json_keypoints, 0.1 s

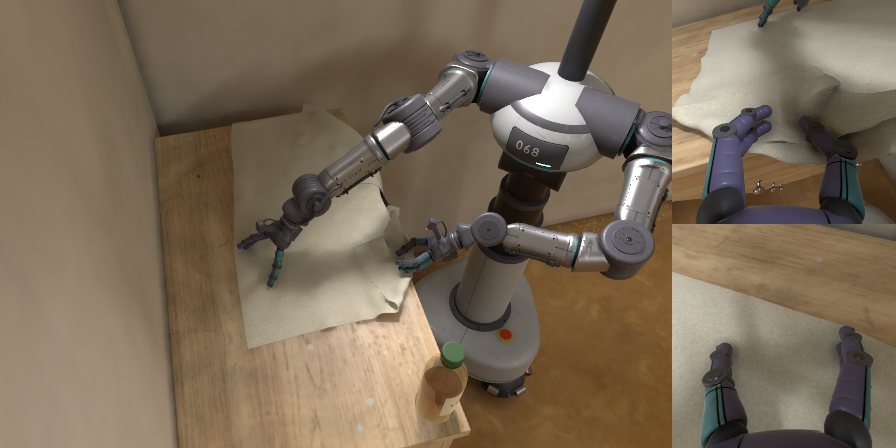R 547 -363 892, 64 -32 -70, -40 -91 6, 83, tips 0 -50 96, 8 49 97, -8 49 97. L 398 -133 893, 52 -73 -44, -85 -47 -22, 21, tips 0 17 96, 8 -15 97, -8 -15 97. Camera 1003 78 1790, -54 -32 -78, -51 86 0
{"right": {"points": [470.3, -324.3, 975.3, 567.7, -316.1, 888.7, 526.5, -410.5, 894.8], "thumb": [0.0, -50.2, 96.1], "index": [7.6, 49.4, 96.9], "middle": [-7.6, 49.1, 96.5]}, "left": {"points": [335.1, -45.7, 946.4, 379.9, -143.0, 888.5, 415.2, -123.4, 897.6], "thumb": [0.0, 17.4, 96.3], "index": [7.6, -15.4, 97.1], "middle": [-7.6, -15.1, 97.0]}}

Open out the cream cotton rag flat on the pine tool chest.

{"right": {"points": [470.7, -324.5, 974.1, 568.0, -316.4, 887.3, 526.7, -410.8, 893.6], "thumb": [0.0, -49.1, 96.5], "index": [7.6, 48.6, 96.7], "middle": [-7.6, 47.9, 97.4]}, "left": {"points": [326.9, -25.3, 946.8, 373.1, -120.7, 887.1, 407.6, -100.9, 896.0], "thumb": [0.0, 16.4, 96.3], "index": [7.6, -15.2, 97.2], "middle": [-7.6, -14.8, 96.9]}}
